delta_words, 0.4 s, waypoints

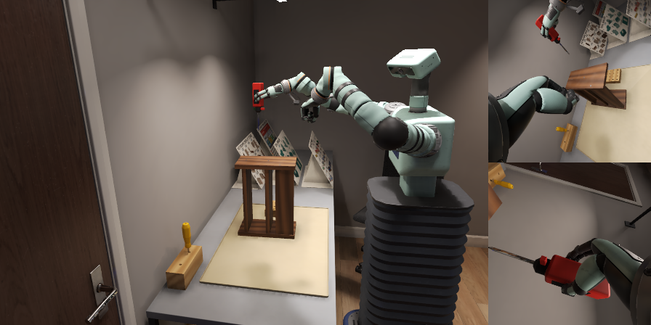R 61 219 1609, -77 49 41, -58 -28 -77, 35, tips -2 14 103, 19 59 106, 5 63 106. L 225 270 1256, -4 100 3, 61 5 -79, 0, tips 29 -54 86, 17 -35 53, 5 -33 53. Base. Camera 821, -1 31 95, 100 4 0

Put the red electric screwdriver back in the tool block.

R right 1 up 1 near 1 tipaway 0 close 15t506521497i498486496m499493498 L near 1t500500500i501500501m500500500 B501543500
